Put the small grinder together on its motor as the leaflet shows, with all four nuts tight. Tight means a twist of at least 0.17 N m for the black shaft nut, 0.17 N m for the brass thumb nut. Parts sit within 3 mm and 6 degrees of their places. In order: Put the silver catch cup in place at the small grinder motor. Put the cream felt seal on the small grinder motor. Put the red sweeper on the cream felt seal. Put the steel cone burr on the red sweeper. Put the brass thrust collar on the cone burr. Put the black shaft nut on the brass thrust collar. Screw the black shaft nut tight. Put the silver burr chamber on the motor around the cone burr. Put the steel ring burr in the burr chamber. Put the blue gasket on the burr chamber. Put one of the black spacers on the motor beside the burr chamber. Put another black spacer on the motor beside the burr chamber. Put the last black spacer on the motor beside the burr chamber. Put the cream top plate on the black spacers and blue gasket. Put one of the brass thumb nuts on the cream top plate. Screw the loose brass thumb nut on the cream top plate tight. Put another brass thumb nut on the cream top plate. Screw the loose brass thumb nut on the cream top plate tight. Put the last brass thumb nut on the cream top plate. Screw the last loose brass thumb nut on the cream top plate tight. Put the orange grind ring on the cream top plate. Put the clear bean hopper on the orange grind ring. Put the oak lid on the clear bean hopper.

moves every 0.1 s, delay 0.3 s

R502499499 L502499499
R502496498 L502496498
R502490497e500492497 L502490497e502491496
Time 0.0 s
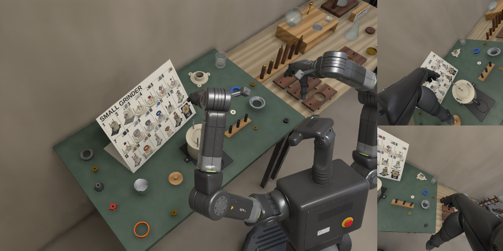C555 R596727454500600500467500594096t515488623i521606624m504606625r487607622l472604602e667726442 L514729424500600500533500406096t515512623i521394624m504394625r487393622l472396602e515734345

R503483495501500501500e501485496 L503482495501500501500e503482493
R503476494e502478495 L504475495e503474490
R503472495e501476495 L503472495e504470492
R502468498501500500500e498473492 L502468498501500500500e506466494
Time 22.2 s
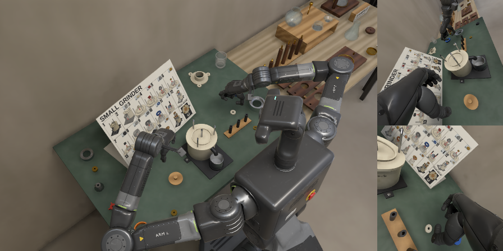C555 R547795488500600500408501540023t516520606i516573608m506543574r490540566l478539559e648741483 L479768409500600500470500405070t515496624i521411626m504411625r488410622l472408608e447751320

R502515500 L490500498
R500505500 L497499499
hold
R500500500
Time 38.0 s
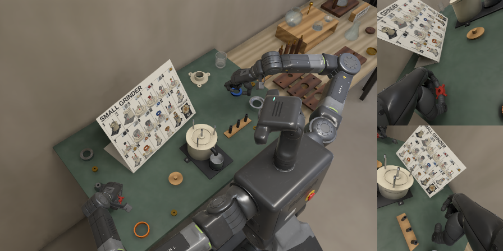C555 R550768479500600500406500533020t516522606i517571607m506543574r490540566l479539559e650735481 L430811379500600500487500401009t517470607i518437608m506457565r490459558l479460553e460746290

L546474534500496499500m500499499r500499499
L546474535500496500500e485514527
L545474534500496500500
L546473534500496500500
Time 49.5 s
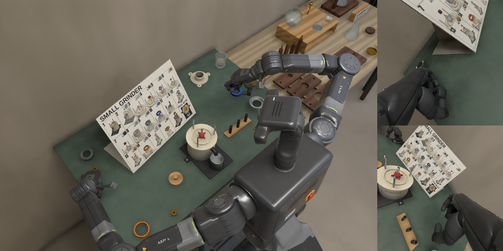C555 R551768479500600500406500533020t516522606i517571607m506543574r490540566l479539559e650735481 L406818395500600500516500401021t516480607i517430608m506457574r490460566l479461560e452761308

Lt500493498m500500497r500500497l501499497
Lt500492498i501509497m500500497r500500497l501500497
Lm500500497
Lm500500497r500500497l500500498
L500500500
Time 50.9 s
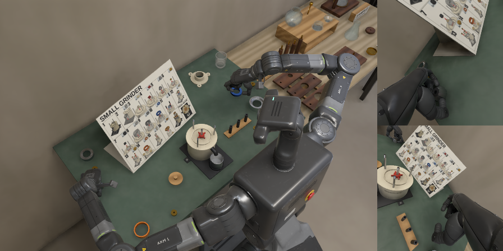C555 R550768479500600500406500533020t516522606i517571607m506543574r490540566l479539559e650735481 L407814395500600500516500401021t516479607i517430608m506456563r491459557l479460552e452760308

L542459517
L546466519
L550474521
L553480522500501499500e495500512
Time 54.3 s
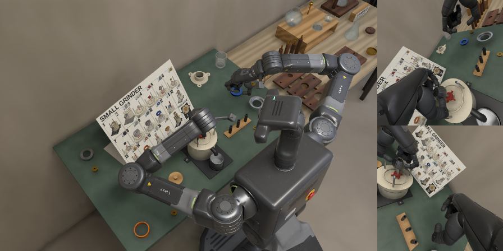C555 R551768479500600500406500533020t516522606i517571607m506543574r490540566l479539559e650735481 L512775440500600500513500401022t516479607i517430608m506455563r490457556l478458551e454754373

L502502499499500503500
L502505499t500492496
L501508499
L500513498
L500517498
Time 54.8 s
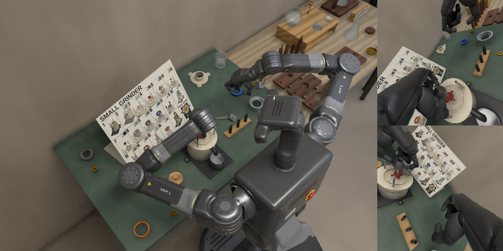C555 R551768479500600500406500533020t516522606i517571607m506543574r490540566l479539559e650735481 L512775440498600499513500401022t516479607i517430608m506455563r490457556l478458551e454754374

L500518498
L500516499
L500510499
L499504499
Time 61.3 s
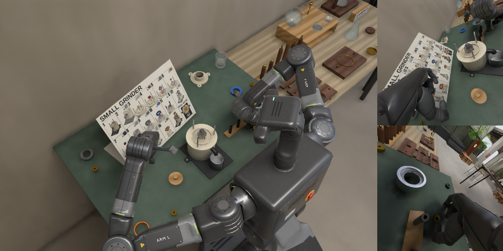C555 R577817468500600500597499525020t516522606i517571607m506543574r490540566l479539559e610733491 L467768408500600500492500400030t516484607i516422608m506456574r490460566l479461560e448750314

hold
hold
Rt501505500i500495500
hold
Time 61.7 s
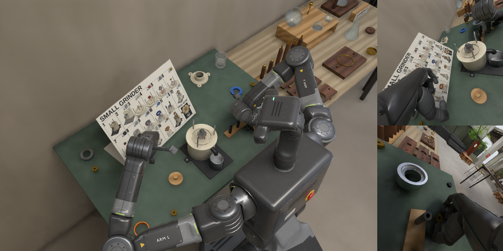C555 R577819468500600500597500525020t516522606i517571607m506543574r490540566l479539559e610734491 L467768408500600500492500400030t516484607i516422608m506456574r490460566l479461560e448750314

hold
Ri500495500
Rt500501500
Rt500502500i500495500
Rt500503500i500495500
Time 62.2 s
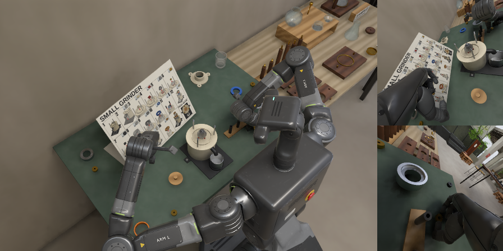C555 R577819468500600500597500525013t517527606i517566608m506543574r490540566l479539559e610734491 L467768408500600500492500400030t516484607i516422608m506456574r490460566l479461560e448750314

Rt500504500i500495500
Rt500504500i500495500
Rt500501499i500498498m500500499
Rt501503498i501496497m500500497r500500497l500500498
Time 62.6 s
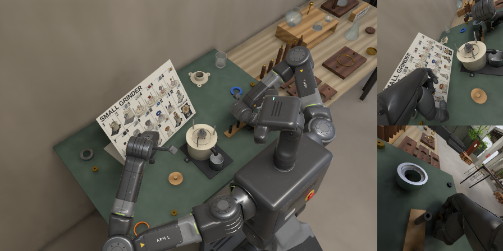C555 R577819468500600500597500525008t517529606i518561608m506543574r490540566l479539559e610734491 L467768408500600500492500400030t516484607i516422608m506456574r490460566l479461560e448750314

hold
Rt500505498i501495498m500500497r500500497l500500497
Ri501494498m500500497r500500497
Rm500500497r500500497l501501498
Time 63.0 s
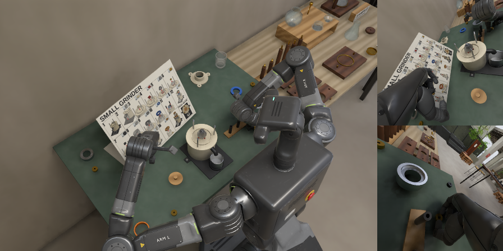C555 R577819468500600500597500525007t518530606i518561608m506543572r490540564l479539558e610734491 L467768408500600500492500400030t516484607i516422608m506456574r490460566l479461560e448750314

hold
Rm500500497r500500497l501501498
hold
R500495499m500500497r500501497l500500498
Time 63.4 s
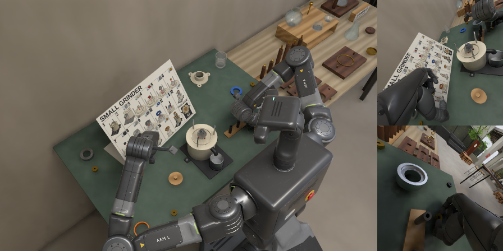C555 R577819468500600500597500525007t518531607i518561608m506543569r490540561l479540555e610734491 L467768408500600500492500400030t516484607i516422608m506456574r490460566l479461560e448750314

R498488499
R491479496500498501500m500500497l500500498
R483474491499496500500
R473467487500493500500m500501498r499501499l500501499e474479495
R466463484500492500500e466475492
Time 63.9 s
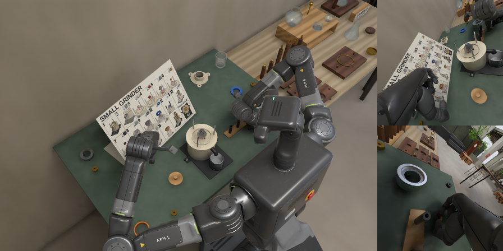C555 R576817468500600500597500525007t518531607i518561608m507543565r490541558l479540553e610733491 L467768408500600500492500400030t516484607i516422608m506456574r490460566l479461560e448750314

R463459483500492500500e462468488
R463460482500492500500m500501500r500501499l500501499e464464484
R463459482500491500500e464459478
R463460482500491500500e467457474 L502499500
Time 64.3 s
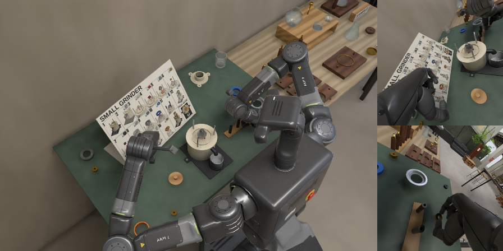C555 R567805464500600500595500532007t518531607i518561609m507544563r490542557l478541552e602726489 L467768408500600500492500400030t516484607i516422608m506456574r490460566l479461560e448750314

R463459482500491500500e469455468
R463459483500491501500e474460468
R462460482499491501500e475464465
R462463482499491500500e476472467
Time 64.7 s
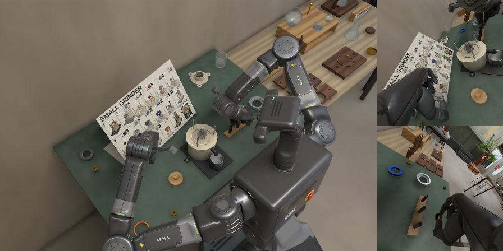C555 R552790457500600500590500543008t518531607i518561609m506545563r490542556l478542551e587711481 L467768408500600500492500400030t516484607i516422608m506456574r490460566l479461560e448750314

R458471480500490500500e470484469
R453480479500489500500e465496472
R451490478500489501500e462505474 L501499500
R453498478500489501500e462519482
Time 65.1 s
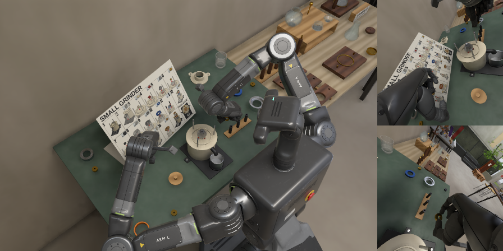C555 R538776451500600500585500552008t518531607i518561609m506545563r490542556l478542551e577697468 L467768408500600500492500400030t516484607i516422608m506456574r490460566l479461560e448750314

R467510484500492501500e468530494
R482518491500495501500e478533504
R494516498e489524507
R500508499e494517506
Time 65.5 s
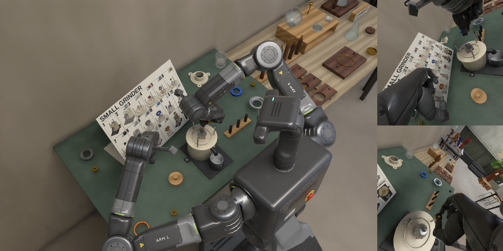C555 R518770442500600500576500565008t518531607i518561609m506545563r490542556l478542551e563698458 L467768407500600500492500400030t516484607i516422608m506456574r490460566l479461560e448750314

R501503499e496512504
Re498508503
hold
hold
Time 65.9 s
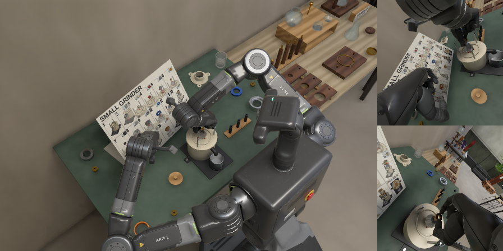C555 R512775439500600500573500568008t518531607i518561609m506545563r490542556l478542551e557708460 L467768408500600500492500400030t516484607i516422608m506456574r490460566l479461560e448750314

hold
R502499500
hold
R502499500
hold
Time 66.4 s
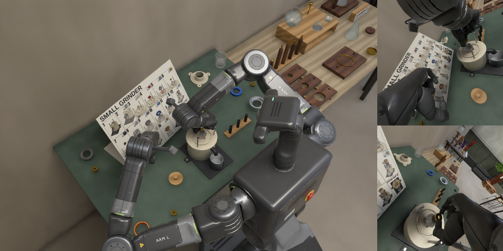C555 R512776439500600500573500568008t518531607i518561609m506545563r490542556l478542551e557710461 L467768408500600500492500400030t516484607i516422608m506456574r490460566l479461560e448750314

R502499501
hold
R502499500
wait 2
R502501500500500498500e496507500
R502503500500500497500e494512501
R502506500500500497500e495513502
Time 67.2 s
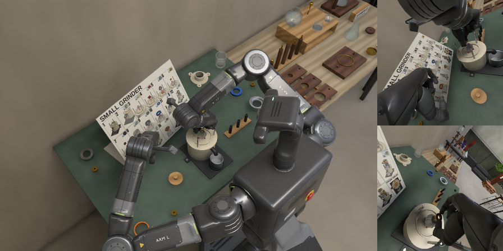C555 R513776439500600500573500568008t518531607i518561609m506545563r490542556l478542551e557710462 L467768408500600500492500400030t516484607i516422608m506456574r490460566l479461560e448750314

R502508500e495511501
R502509500
R502509500
R502507500
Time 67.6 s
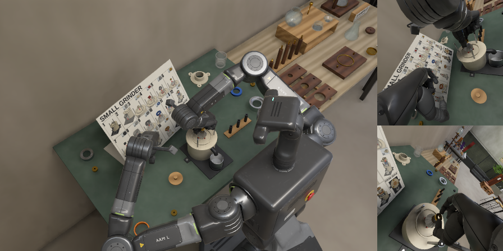C555 R513777439503600500573498568008t518531607i518561609m506545563r490542556l478542551e556713462 L467768408500600500492500400030t516484607i516422608m506456574r490460566l479461560e448750314

hold
hold
Rt498503498i501494497r500501500
hold
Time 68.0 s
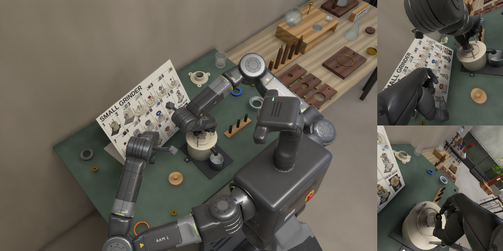C555 R513781439503600500573498568007t518531607i518561608m506545563r490542556l478542551e555716463 L467768407500600500492500400030t516484607i516422608m506456574r490460566l479461560e448750314

hold
R501500501500499500500t500502499i501497499
Rt501500500i500501500r500499500
Rt501499500
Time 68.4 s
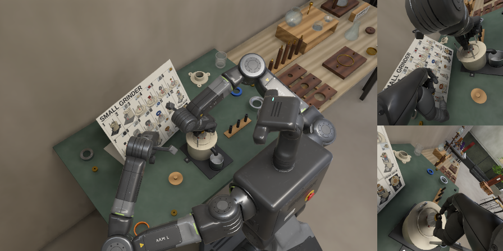C555 R513781439503600500573498568007t517531607i518560608m506545563r490543556l478542551e555716463 L467768408500600500492500400030t516484607i516422608m506456574r490460566l479461560e448750314

R502497500t501498500i499502500
R502487500500500501500t501497500i500503500
R502475499t500496500i499503500e505483496
R502468500500500502500t500494500i499507500m500499505r500499504l500498504e508477495
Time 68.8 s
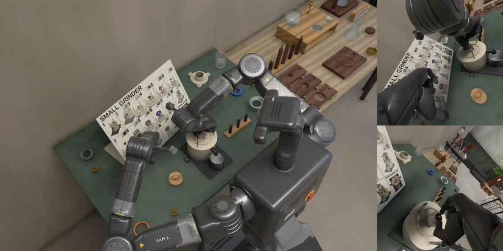C555 R513781439503600500572497569008t517531607i518561608m506545563r490542556l478542551e555716463 L467768407500600500492500400030t516484607i516422608m506456574r490460566l479461560e448750314

R502469499500501503500t499496499i499506499m500499506l500499503e509471491
R502478500m500500506r500499507l501498506
Rm500500506r500499505l500500503
Rm500499505r500499505l500500503
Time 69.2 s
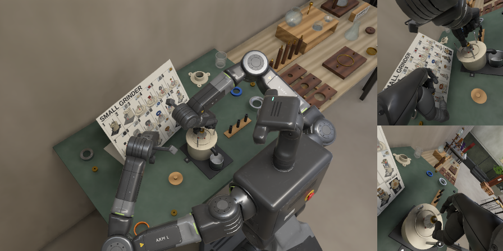C555 R513774439502600500572498569014t517526607i517565608m506545564r490542557l478542551e557711462 L467768408500600500492500400030t516484607i516422608m506456574r490460566l479461560e448750314

Rm500499504r500500502l500500502
Rr500500502
Rt501500501i500501502m500500501
Rt501495509i500508511m499501512
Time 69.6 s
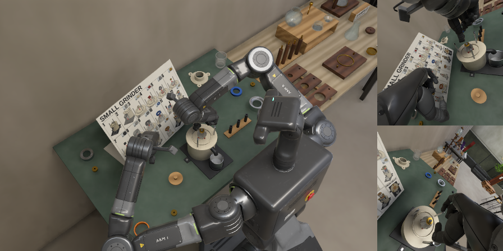C555 R513768439500600500573500568018t516524606i517569607m506544571r490540563l478540556e559705460 L467768407500600500492500400030t516484607i516422608m506456574r490460566l479461560e448750314

Rt502482517i501522517m498514535
Rt499472516i504530514m499537547l500500501
R501499500t498470508i505523506m501558537
Rt499482501i506510500m502544516
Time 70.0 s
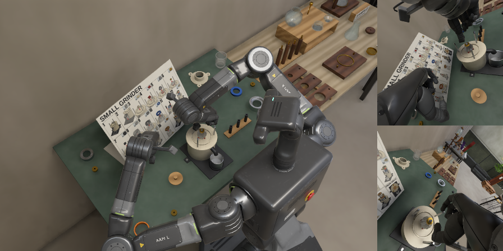C555 R513768439500600500573500568023t517521612i517575615m506543581r490540566l478540558e559705460 L467768408500600500492500400030t516484607i516422608m506456574r490460566l479461560e448750314

Rt499491499i504505499m501527502l501499501
Rt499497499m500512499
Rm500507500
R504499501t499507501i500495501m500496500
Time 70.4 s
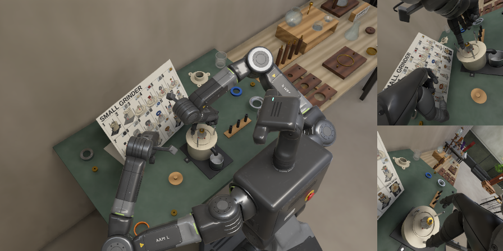C555 R513768439500600500573500568095t516490624i522602625m506598626r490540566l478540559e559705460 L467768408500600500492500400030t516484607i516422608m506456574r490460566l479461560e448750314

R516497505500503500500t499513501i500488501m500488500e512487502
R530495511500506500500t500516501i500486501m500488500e525473503
R544493517500510500500t500513500i500489500m500488500e537462502
R553494521500512500500t500512500i500489500m500488500e545465506
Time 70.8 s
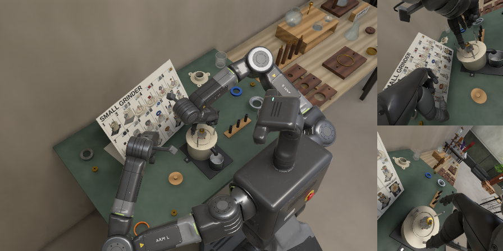C555 R514768439500600500573500568095t515492624i524602625m506602625r490540566l479539560e559705461 L467768408500600500492500400030t516484607i516422608m506456574r490460566l479461560e448750314

R557500522499512500500t500514500i500489500m500488500e546479514
R556508522499512500500t500513500i500489500m500488500
R554516521500512500500t500504500i500490500m500489500
R553521520500512499500t500502500i500495500m500495500
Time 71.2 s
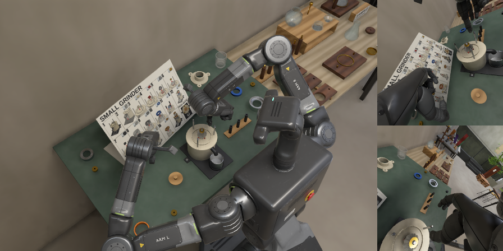C555 R528767445500600501580500560066t515508624i524588626m506588625r490540566l479539560e572693462 L467768408500600500492500400030t516484607i516422608m506456574r490460566l479461560e448750314

R552522520500511499500t500502500i500496500m500496500e539509521
R552523520500511499500t500508499i500495499m500496499r500500499l500500499e542510519
R553522520500511500500t500501500i500498500m500498500r499500500l500500499e547517521
R553523520500512500500t500506499i500496499m500497499
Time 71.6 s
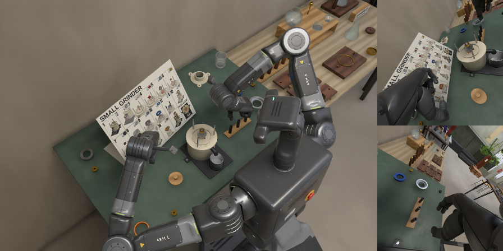C555 R551773454500600500590500544043t515518624i524575626m506575625r490540566l479539560e589693471 L467768408500600500492500400030t516484607i516422608m506456574r490460566l479461560e448750314

R553523521500512500500t500498500i500502500m500501500r500500501l500500501
R552523520500511499500
R552523520500511499500m500502501
R553523520500511499500
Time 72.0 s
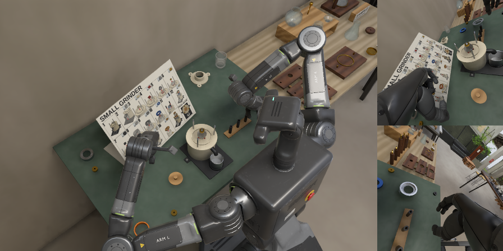C555 R571783462499600500595501530034t515523624i524571625m506572625r490540566l479539559e607699479 L467768408500600500492500400030t516484607i516422608m506456574r490460566l479461560e448750314

R552522520501511500500e565540499
R551522520501511500500e567548493
R550523520501511500500e568557486
R548523519500511499500e560557480
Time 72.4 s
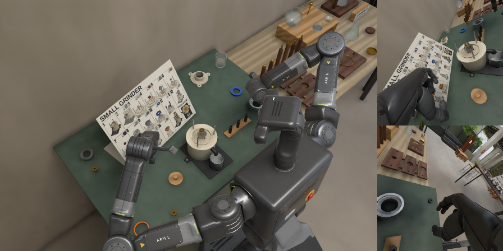C555 R592792470500600499599501516038t515521624i524574625m506574625r490540566l479539560e630710483 L467768408500600500492500400030t516484607i516422608m506456574r490460566l479461560e448750314

R535525514501508499500e540543484
R520526508501505499500e518525492
R507518503e504511499
R501509501e500506500
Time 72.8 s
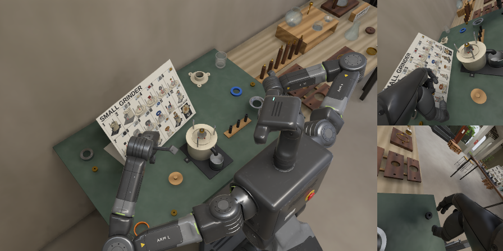C555 R610801477499600499600501501038t515521624i524574625m506574625r490540566l479539560e656730478 L467768408500600500492500400030t516484607i516422608m506456574r490460566l479461560e448751314

Re500504501 Le500501501
R500500500
hold
hold
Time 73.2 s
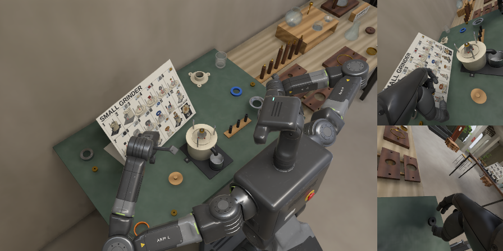C555 R614808478500600500600500499038t515521624i524574625m506574625r490540566l479539560e660737475 L467768408500600500492500400030t516484607i516422608m506456574r490460566l479461560e448751314

hold
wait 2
R499500500
R498500500
hold
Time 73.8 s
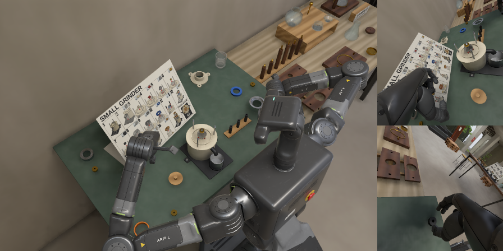C555 R614808478500600500600500499038t515521624i524574625m506574625r490540566l479539560e661738475 L467768408500600500492500400030t516484607i516422608m506456574r490460566l479461560e448751314

hold
hold
R499508500
R499516500
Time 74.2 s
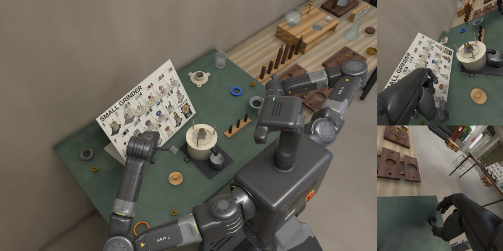C555 R613808478500600500600500499038t515521624i524574625m506574625r490540566l479539560e660738476 L467768408500600500492500400030t516484607i516422608m506456574r490460566l479461560e448751314

R499518500
R500513500
R500507500
hold
hold
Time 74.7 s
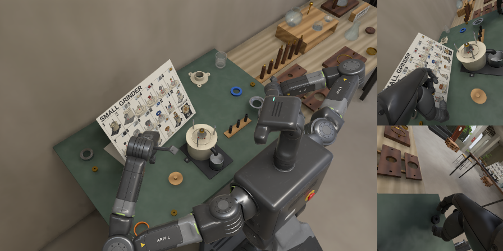C555 R613813479500600500600500499038t515521624i524574625m506574625r490540566l479539560e658738477 L467768408500600500492500400030t516484607i516422608m506456574r490460566l479461560e448751314

hold
Rt500504500i500496500m500495500
hold
Rt500504500i500496500m500495500
Rt500503500i500496500m500495500
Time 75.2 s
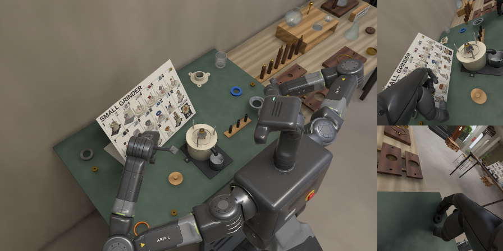C555 R613815479500600500600500499038t515521624i524573625m506574625r490540566l479539560e657739477 L467768408500600500492500400030t516484607i516422608m506456574r490460566l479461560e448751314

Rt500503500i500496500m500495500
Ri500496500m500495499
Rt500503500i500496500m500495499
Rt500503500i500496500m500495500
